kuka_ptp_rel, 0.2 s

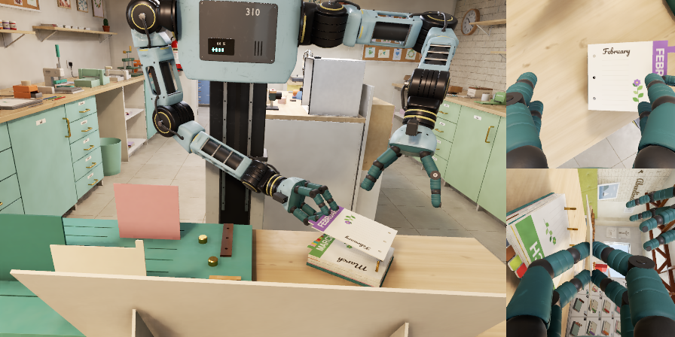R joints -4 -7 -58 69 -140 -17 134, 352 229 93, 67 74 -10, 5 9 99, 0, tips 18 -5 130, 19 6 130, -19 6 130, -19 -5 130. L joints 67 92 -91 119 -100 44 -94, 427 348 180, 36 -23 -91, -54 -84 0, 112, tips 18 66 131, 19 -66 131, -19 -66 131, -19 66 131. Torso joints 834. Base. Camera 1062 40 441, -94 2 -33, 0 100 4

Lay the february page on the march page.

R: PTP_REL {A1 0.82, A2 0.09, A3 -0.71, A4 -1.24, A5 0.32, A6 -0.97, A7 0.70}
L: PTP_REL {A1 -0.01, A2 0.00, A3 -0.01, A4 -0.07, A5 0.09, A6 -0.04, A7 -0.11}
